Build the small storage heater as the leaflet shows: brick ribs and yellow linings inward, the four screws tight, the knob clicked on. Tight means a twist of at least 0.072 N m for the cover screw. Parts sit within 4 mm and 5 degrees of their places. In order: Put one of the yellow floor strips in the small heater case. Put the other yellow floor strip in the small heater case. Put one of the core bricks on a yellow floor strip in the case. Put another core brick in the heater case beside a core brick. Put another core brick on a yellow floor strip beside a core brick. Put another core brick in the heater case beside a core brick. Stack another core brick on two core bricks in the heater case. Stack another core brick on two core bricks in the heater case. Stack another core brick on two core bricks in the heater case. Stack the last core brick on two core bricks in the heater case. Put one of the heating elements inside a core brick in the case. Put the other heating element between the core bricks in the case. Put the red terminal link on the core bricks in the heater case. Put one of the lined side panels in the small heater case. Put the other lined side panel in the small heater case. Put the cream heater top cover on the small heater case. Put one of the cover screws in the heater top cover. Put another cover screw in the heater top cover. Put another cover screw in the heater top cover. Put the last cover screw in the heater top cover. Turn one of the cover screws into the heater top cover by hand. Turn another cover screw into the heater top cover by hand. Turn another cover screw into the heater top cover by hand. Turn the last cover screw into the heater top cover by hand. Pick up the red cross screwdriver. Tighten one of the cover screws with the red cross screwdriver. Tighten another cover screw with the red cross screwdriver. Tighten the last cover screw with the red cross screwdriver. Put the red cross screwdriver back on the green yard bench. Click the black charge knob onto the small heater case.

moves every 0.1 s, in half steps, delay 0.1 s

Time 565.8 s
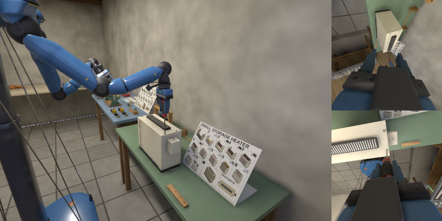C519 R498579476500600500550500414033e424540455 L402562563565571473574449544058e315569539

hold
R500500500502506500500
hold
hold
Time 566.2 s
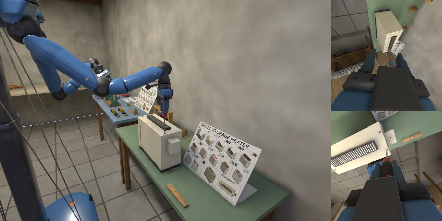C519 R498579476500600500537500407033e424540455 L402562563565571473574449544058e315569539

R500500500500490500500
R500498500500480500500
R499480504502486500500
R495460515506500499500
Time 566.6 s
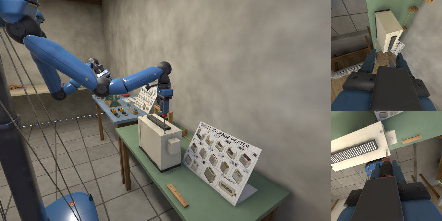C519 R498579476500600500544500410033e424540455 L402562563565571473574449544058e315569539

R484454546518514497500
R470462575527524495500
R452472589534530497500
R441482593537532503500
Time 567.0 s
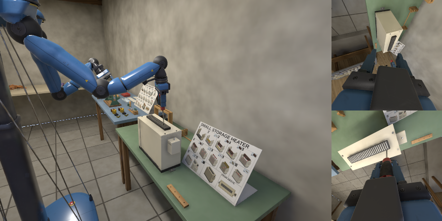C519 R494571488504599515533513406033e422542457 L403562563565571473574449544058e315569539

R435496588536530509500
R430508583535530514500
R427516577536530518500
R422518572535528522500
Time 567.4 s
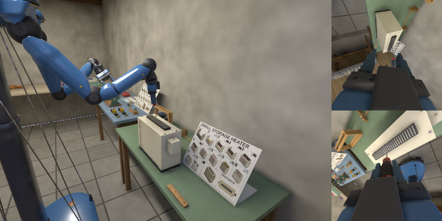C519 R479572508504592540508539408033e411551458 L403562563565571473574449544058e315569539

R415514565534528528500
R410510562533528532500
R407504557531528535500
R404496551530526539500
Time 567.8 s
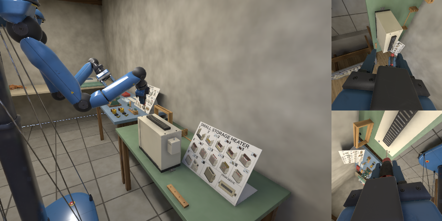C519 R461576522497579561478559422033e398560455 L403562563565571473574449544058e315569539

R400490544531524545500
R399484538529524547500
R402478531526522548500
R409476524521518547500
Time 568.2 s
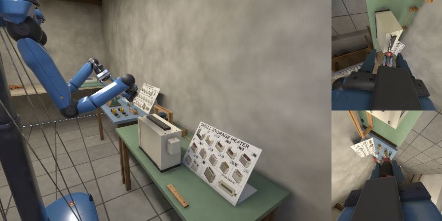C519 R439574532487561578445561443033e383566450 L403562563565571473574449544058e315569539

R434478515517512537500
R461484508511508524500
R482490503
R496494501503500504500
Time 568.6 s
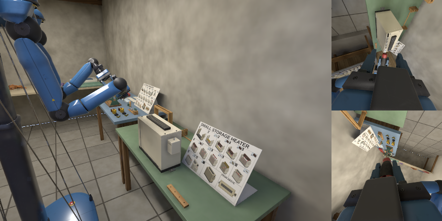C519 R426571535481548585426551455033e373569446 L402562563565571473574449544058e315569539

hold
hold
hold
B501500500
B504500500
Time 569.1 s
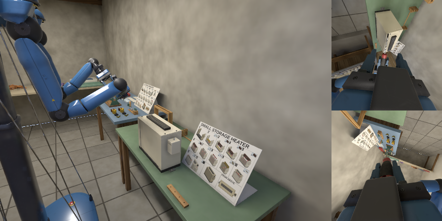C519 R426571535480547586426550455033e373569445 L403562563565571473574449544058e315569539

B508500500
B511500500
B514500500
B517501500
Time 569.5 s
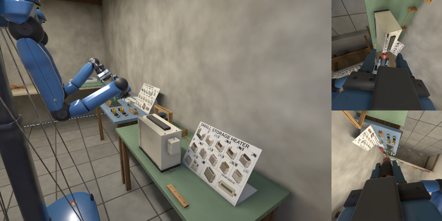C519 R428571536480547586426551455033e375569447 L405562564565571473574449544058e318569541

B520501500
B523500500
B525500500
B527501500
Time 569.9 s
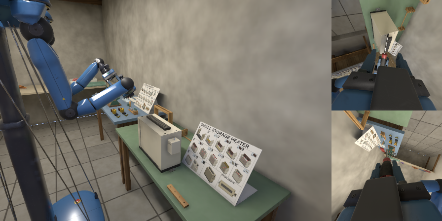C519 R435571540480547586426551455033e383569452 L411562569565571473574449544058e325569545

B530501501
B532500501
B534500500
B535500500
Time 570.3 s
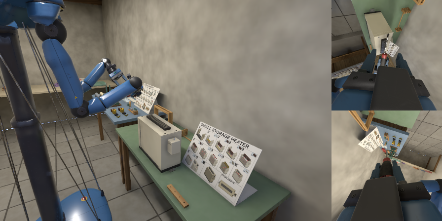C519 R447571548480547586426551455033e394569459 L423562576565571473574449544058e336569553

B536501500
B537501500
B538500500
B538500500
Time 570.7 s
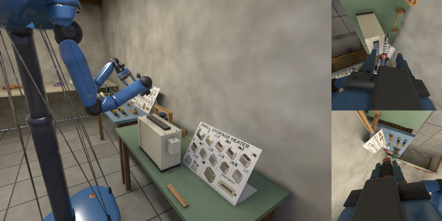C519 R461571557480547586426551455033e407569468 L437562585565571473574449544058e350569561

B538501500
B539501500
B539500500
B537500500
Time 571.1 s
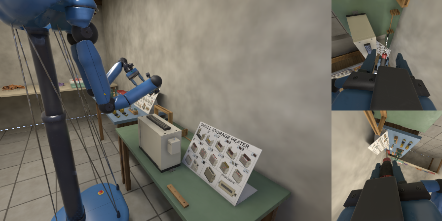C519 R475571566480547586426551455033e422569477 L451562594565571473574449544058e364569570

B536501500
B536501501
B534500501
B532500500
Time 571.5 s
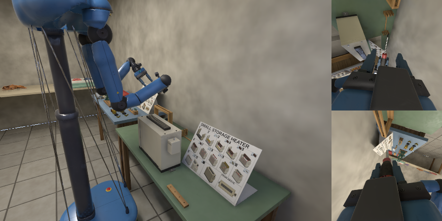C519 R489571575480547586426550455033e436569486 L465562603565571473574449544058e378569579

B530501500
B529501500
B526500500
B523500500
